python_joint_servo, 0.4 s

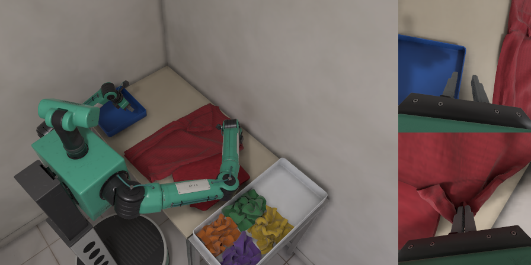R joints 71 32 -80 69 -118 78 -68, 756 -262 67, 22 -11 -97, 93 31 17, 3. L joints 13 40 -6 128 41 -103 21, 513 332 150, 42 -6 -90, -14 -99 0, 30. Torso joints 690. Base. Camera -163 -810 1543, 46 41 -79, 67 -74 0
right.servo_j([1.236, 0.555, -1.405, 1.209, -2.062, 1.354, -1.195])
right.gripper.move(0.003)
left.servo_j([0.224, 0.693, -0.103, 2.236, 0.719, -1.789, 0.374])
left.gripper.move(0.030)
torso.move(0.690)
base.move(0.000, 0.000, 0.000)

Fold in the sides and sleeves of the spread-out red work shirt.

right.servo_j([1.231, 0.547, -1.408, 1.197, -2.066, 1.345, -1.198])
right.gripper.move(0.000)
